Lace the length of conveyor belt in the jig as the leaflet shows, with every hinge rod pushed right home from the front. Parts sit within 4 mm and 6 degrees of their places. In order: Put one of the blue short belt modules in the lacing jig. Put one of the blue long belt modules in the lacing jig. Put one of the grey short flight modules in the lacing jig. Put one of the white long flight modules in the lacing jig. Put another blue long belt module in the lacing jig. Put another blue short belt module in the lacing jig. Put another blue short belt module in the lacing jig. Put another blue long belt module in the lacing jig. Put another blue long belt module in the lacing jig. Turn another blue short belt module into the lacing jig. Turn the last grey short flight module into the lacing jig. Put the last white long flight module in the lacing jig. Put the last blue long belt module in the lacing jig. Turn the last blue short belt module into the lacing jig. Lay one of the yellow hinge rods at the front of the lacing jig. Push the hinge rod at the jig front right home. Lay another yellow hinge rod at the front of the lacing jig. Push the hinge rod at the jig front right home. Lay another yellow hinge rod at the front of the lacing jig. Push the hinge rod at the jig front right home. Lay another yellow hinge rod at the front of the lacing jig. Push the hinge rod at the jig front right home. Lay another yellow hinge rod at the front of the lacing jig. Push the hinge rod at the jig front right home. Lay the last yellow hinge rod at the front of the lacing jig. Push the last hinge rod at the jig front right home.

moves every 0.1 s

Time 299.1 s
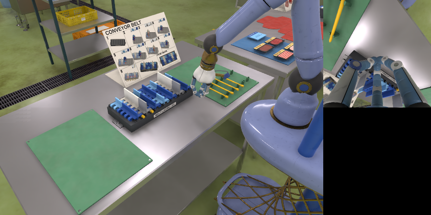C539 R547659482492599515439507421000t500493646i506503647m494503647e605545455

R535500535493509496500t500498500i502502499m498501499
R536500535493509496500t500494501i506504500m494503500
R537500535493509496500t500497500i503502500m497502500
R537500533494508496500t500493500i506504500m493504500
R536500534496506496500t500498500i502501500m497502500
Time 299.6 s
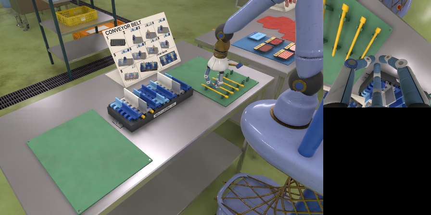C539 R567659500500600503427502431013t500485646i512507646m488507646e611544461

R536501534498503498500t500494500i505503500m494503500
R537501534
R536500533
R534501531
R530504528
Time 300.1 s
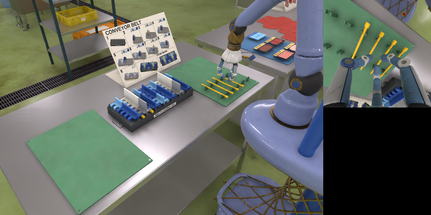C539 R586660518501600501426501432023t500480646i516509646m483509646e616545466

R525508524
R519511518
R514513513
R509511509
R505507505
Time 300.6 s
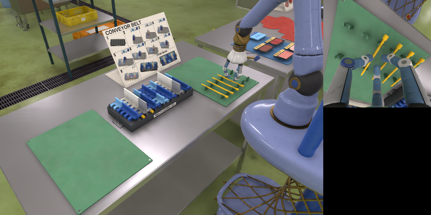C539 R595665526501600502426502432023t500480646i516510646m483510646e616547474

R503504502
hold
hold
hold
R500504500500501499500
R500509499
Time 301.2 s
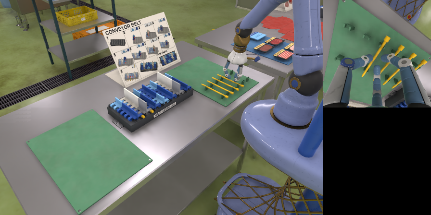C539 R595667526502600502426503433023t500480646i516510646m483510646e616548475

R500511499
R501511499
R500509500
R500506500
R500503500
